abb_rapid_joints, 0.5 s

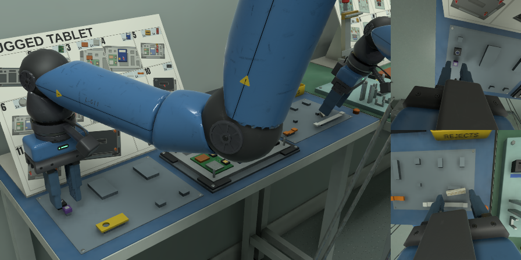R joints 32 -13 107 16 -77 -43, 402 -347 34, 39 7 -92, 16 -99 0, 63. L joints 22 7 91 0 -98 -23, 451 368 43, 0 0 -100, -1 -100 0, 25. Torso joints 751. Base. Camera -173 591 487, 69 -57 -45, -64 -77 0
T_ROB_R: MoveAbsJ [32.0,-12.6,106.8,15.7,-76.7,-42.6], vmax, fine, tool0;
T_ROB_R: g_MoveTo 62.5;
T_ROB_L: MoveAbsJ [22.3,7.0,90.8,-0.1,-97.8,-23.0], vmax, fine, tool0;
T_ROB_L: g_MoveTo 24.8;
Set_torso [750.7];
Set_base [0.0,0.0,0.0];

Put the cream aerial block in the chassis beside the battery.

T_ROB_R: MoveAbsJ [31.4,-11.8,103.7,15.7,-74.3,-42.7], vmax, fine, tool0;
